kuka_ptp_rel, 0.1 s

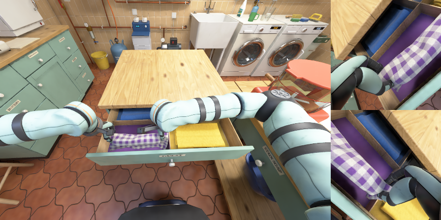R joints 93 39 -75 116 100 -109 132, 435 -8 794, -35 0 -94, 94 0 -35, 1, tips 14 34 103, 18 47 104, 3 48 104. L joints 75 77 -64 133 95 -95 105, 432 207 796, -35 0 -94, -94 0 35, 0, tips 14 -35 103, 18 -47 105, 4 -47 104. Torso joints 135. Base. Head -3 34. Camera 225 -4 1235, 64 -4 -77, -5 -100 2

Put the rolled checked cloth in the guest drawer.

R: PTP_REL {A1 -0.76, A2 -0.44, A3 -0.27, A4 -0.81, A5 -0.53, A6 0.50, A7 -0.70}
R: GRIP(0.0)
L: PTP_REL {A1 -0.79, A2 -0.45, A3 -0.32, A4 -0.30, A5 -1.29, A6 0.46, A7 -0.09}
